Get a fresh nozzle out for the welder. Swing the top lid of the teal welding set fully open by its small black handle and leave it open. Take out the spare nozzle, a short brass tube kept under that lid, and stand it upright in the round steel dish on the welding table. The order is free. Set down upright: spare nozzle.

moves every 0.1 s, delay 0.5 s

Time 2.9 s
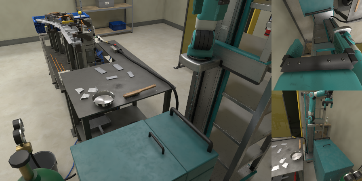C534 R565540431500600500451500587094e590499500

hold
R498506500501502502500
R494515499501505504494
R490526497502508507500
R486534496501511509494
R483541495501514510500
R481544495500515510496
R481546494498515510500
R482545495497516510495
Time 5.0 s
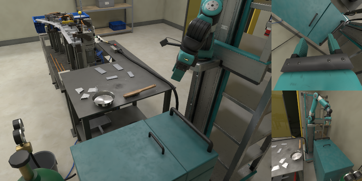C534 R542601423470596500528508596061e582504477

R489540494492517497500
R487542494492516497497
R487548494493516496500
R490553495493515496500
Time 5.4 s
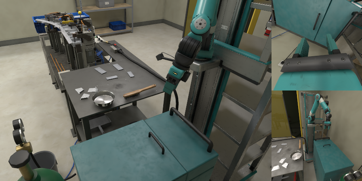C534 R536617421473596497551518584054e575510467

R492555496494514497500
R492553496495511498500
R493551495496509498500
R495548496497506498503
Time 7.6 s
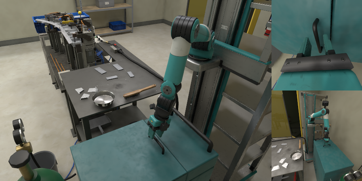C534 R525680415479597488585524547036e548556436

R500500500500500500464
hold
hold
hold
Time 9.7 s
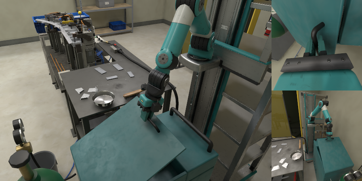C534 R510638406475596487584528546011e553529452

R453464477497499504500
R452468476
R453473476498499503500
R458479479498499503500
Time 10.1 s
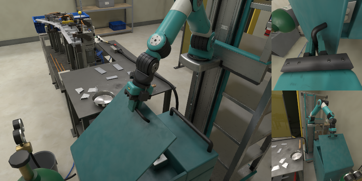C534 R495619398473595486584530546012e550529454

R470486485
R480491490498499503500
R488495495
R491502496498499502514
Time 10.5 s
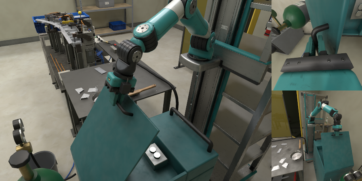C534 R478606388472595485583532545012e542540450

R493503498499499502511
hold
hold
R501498500499499500500
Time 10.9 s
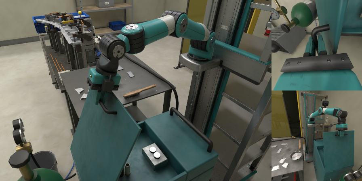C534 R468601383470594484583534545012e538552446

R506486501
R511472504500500500500
R514463506
R514463508500500500529
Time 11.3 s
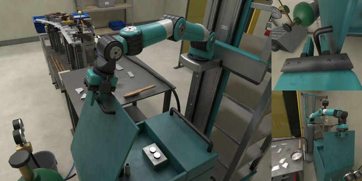C534 R466602382469594483582535545023e537554445

R517479510
R521497511500500500540
R524509513500500500539
R526511514
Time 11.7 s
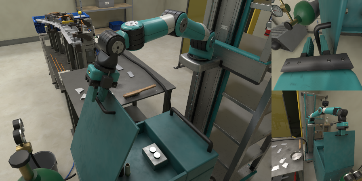C534 R469594383469593482581536546023e540545448

R523512514
R518513511501500499503
R511509506
R504505501
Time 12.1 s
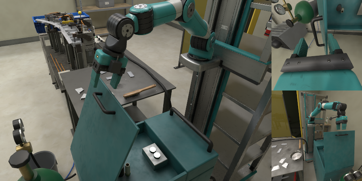C534 R477588388469593482581536545081e547532454

R496512497
R491523495
R490528495
R491527496
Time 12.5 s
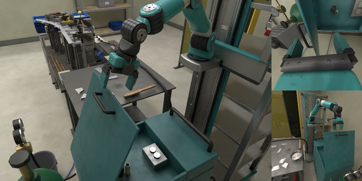C534 R486593393469593483582535546094e552525458

R493520497
R495513498
R495504497499500501500
R492499495
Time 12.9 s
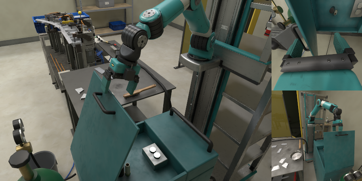C534 R484600392469594483582535546094e549530455

R485496492499500502500
R477495488498500504500
R470494485497500506500
R467495483496499506500
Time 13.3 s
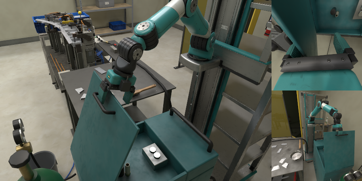C534 R481607391469594483582535546094e546534453

R467496483496499506500
R470497485497499505500
R477499488498500504500
R482500491498500503500
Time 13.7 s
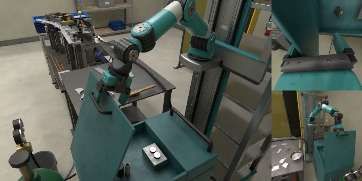C534 R475606387466592481581539544092e543539450

R487500493499500502500
R488500494499499502500
hold
hold
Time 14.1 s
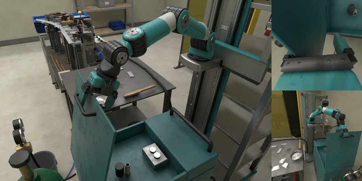C534 R463604380459588477577547543092e538551446

R498500499
hold
hold
R500499501
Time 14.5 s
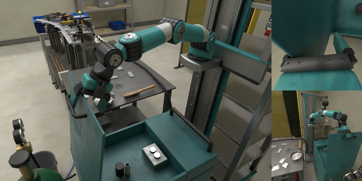C534 R458604378456586475575551542092e536558444

R503496502
R508486505
R513476507
R515469507
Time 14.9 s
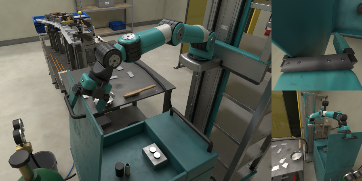C534 R458604378456586475575551542092e536558444

R513474506500500501500
R503484501498500505500
R493492496495500509500
R487497493493500513500
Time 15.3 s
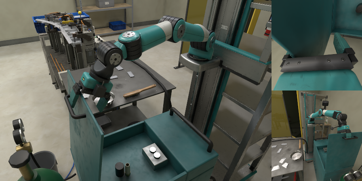C534 R460601379456586475575551542093e538550447

R485496492491500515500
R485495491491500516500
R484495492491500517500
R486496492492500516500
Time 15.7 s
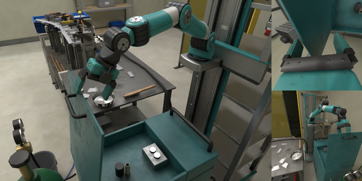C534 R463591380451583473572556541094e542542449

R487496494492500514500
R489496494494500511500
R490497496496500508500
R488498494
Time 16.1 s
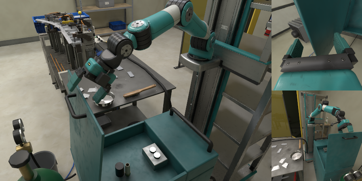C534 R457590377435567463558575532094e543541449

R485497493
R481497490
R482497490
R482497490
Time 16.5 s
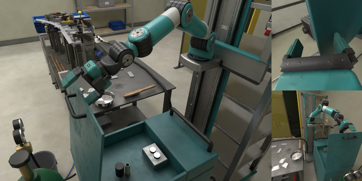C534 R452588374424549457543587524094e542543448

R484498492
R490498495
hold
hold
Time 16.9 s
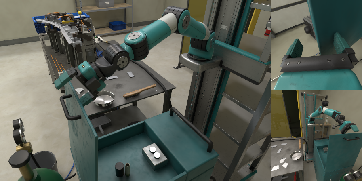C534 R447587371424549457542587524094e539551446

R508499504502498501500
R521499511506496499500
R536500518510493498500
R543504521513491496497
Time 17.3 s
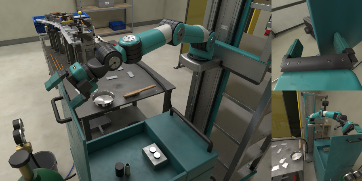C534 R442587369424549457543587524094e536559444

R545511521514491495507
R541522517515491494495
R534535512516490495500
R528544508517490495489
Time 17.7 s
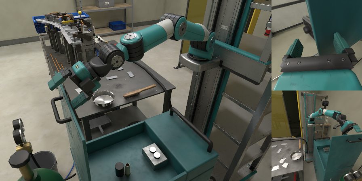C534 R448586372426552457542586530094e541544448

R523549505516490494500
R522550504516490494494
R522548504516490495500
R523549504516490495494
